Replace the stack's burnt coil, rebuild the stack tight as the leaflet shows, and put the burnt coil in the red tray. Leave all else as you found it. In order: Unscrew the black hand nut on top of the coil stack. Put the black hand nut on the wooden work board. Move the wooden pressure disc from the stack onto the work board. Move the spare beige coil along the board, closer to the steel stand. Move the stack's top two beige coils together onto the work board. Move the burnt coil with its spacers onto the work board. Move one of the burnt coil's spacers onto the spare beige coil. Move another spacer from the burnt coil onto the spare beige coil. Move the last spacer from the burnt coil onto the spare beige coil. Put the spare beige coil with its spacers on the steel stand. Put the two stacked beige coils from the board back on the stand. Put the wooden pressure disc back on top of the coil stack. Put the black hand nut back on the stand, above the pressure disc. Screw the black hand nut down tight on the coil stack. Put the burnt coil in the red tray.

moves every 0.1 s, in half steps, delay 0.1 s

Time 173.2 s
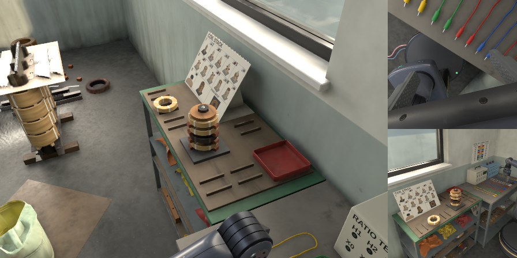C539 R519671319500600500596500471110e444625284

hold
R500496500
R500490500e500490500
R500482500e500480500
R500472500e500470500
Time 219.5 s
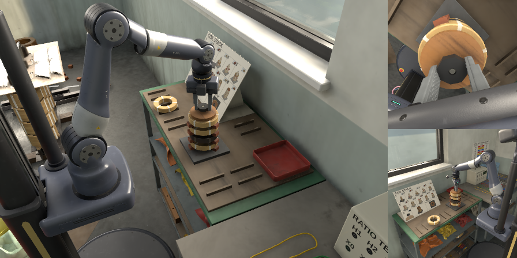C539 R505668491500600500600500495040e444570449

R499498496500390500500
R499498496500388500500
R499498496500390500500
R499498496500388500500
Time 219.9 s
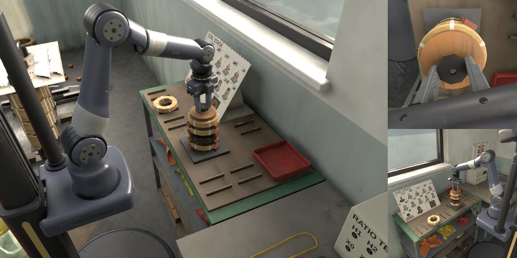C539 R505668491500600500571500571040e443570449

R500498497500390500500
R500498497500390500500
R500498497500394500500
R500496497500430500500
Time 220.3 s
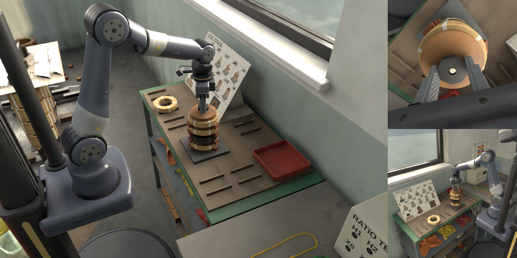C539 R505668491500600500494500600040e444570449

R500492497
R500492497500496500500
hold
hold
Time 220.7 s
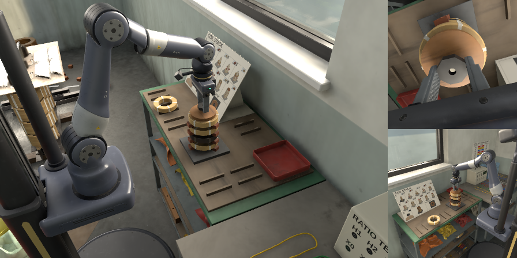C539 R505667491500600500464500593040e443570449

R500484497
R499468496500504500500
R503454488500516500500
R509450476500530500500
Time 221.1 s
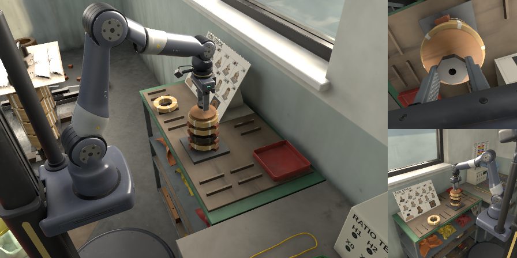C539 R505664491500600500465500594040e442570448

R516464458500544500500
R522482443500556500500
R526494435500562500500
R528500434499562498500
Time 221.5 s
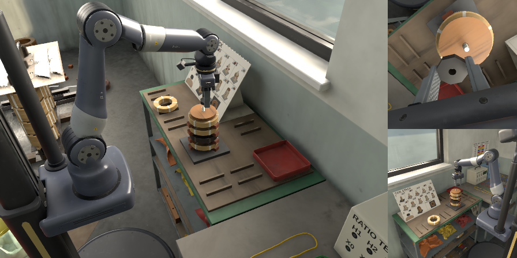C539 R509657483500600500496500600040e441568444

R524508436499560498500
R524516439500562500500
R520530447500560500500
R516544455498560501500
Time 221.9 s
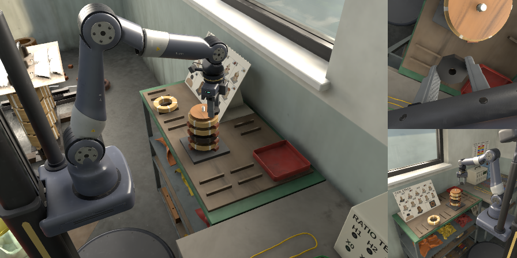C539 R515658469500600501542499591040e442568440

R512554466498560501500
R509562478499560498500
R503570488499558498500
R500578493500552500500
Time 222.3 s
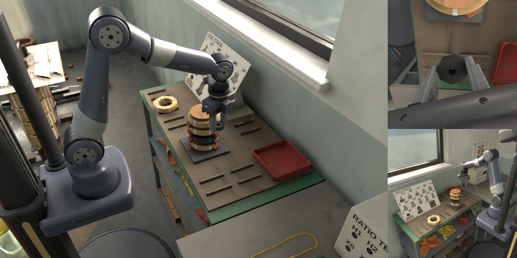C539 R518670462500600500578500563040e448570440

R500594497500534500500
R499610498500518500500
R497618500
R497614500
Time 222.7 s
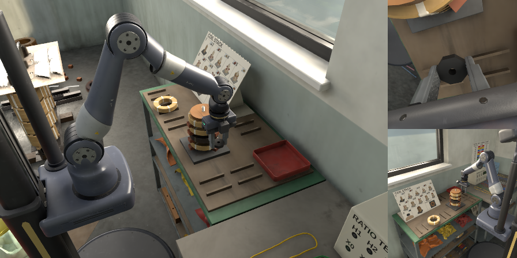C539 R518691461499600500592501539040e459576443

R499598498
R499578498
R499550498
R497526500
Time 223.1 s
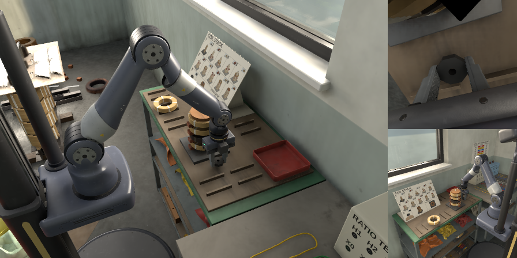C539 R518713461499600500592501539040e471586446

R497508500
hold
R499500498
hold
R499500498500500500514
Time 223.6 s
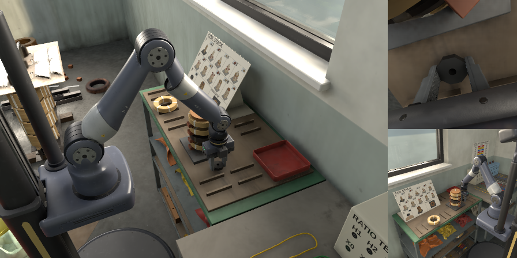C539 R518716461500600500592500539040e473588447

R499500498500500500512
hold
hold
R499496498
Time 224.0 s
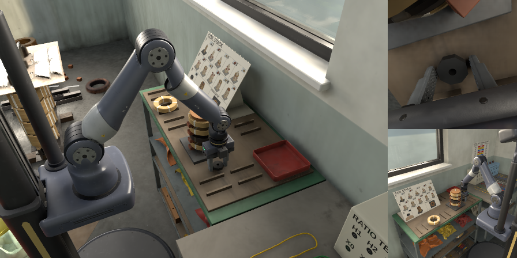C539 R518716461500600500592500539052e473588447

R499484498
R499464498
R500434500
R500406500500500500540
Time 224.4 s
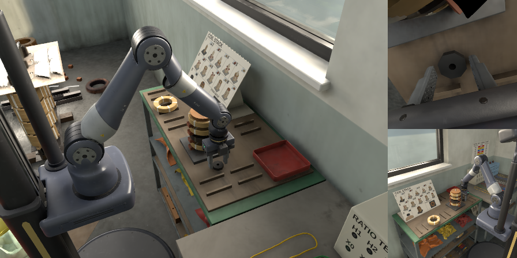C539 R518711461500600500592500539052e471586446

R499392498500500500540
R499386498500500500540
R498384501500500500540
R498386504500500500535
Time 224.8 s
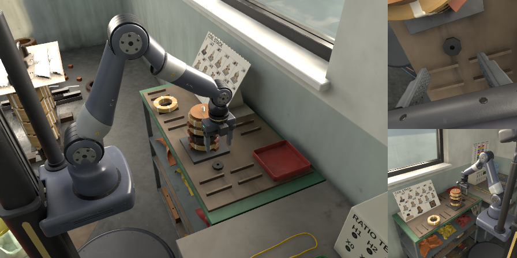C539 R518687461500600500592500539080e458576442

R492390516
R485398534
R475424559
R465452582
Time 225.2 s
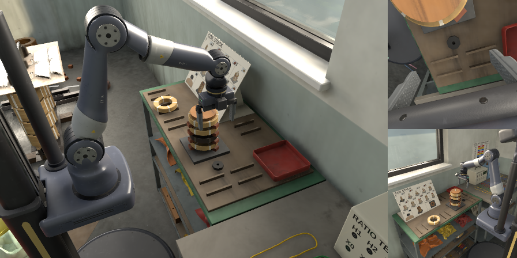C539 R516664467501600500592499539110e445569440

R460478596
R459494599
R469502574
R478502547
